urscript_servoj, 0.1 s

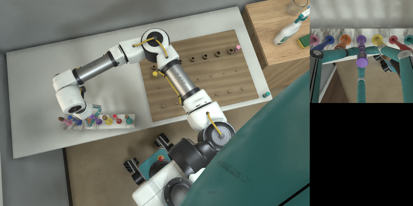R joints 91 13 -93 93 -91 87 57, 440 99 157, 0 0 -100, -92 -40 0, 14, tips 0 -11 199, 11 7 199, -14 8 199. Torso joints 382. Base. Camera 91 1 1212, 20 -16 -97, -62 -79 0
servoj([1.5943, 0.2184, -1.6282, 1.6222, -1.5805, 1.5185, 0.9933])
rq_move(235)
set_thumb([0.000, -0.011, 0.199])
set_index([0.011, 0.007, 0.199])
set_middle([-0.014, 0.008, 0.199])
set_torso([0.382])
set_base([0.000, 0.000, 0.0000])

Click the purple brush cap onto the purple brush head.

servoj([1.5931, 0.2173, -1.6290, 1.6189, -1.5819, 1.5172, 0.9912])
rq_move(255)
set_thumb([-0.001, -0.001, 0.195])
set_index([-0.004, -0.001, 0.193])
set_middle([0.005, -0.002, 0.191])
set_base([0.000, 0.000, 0.0002])
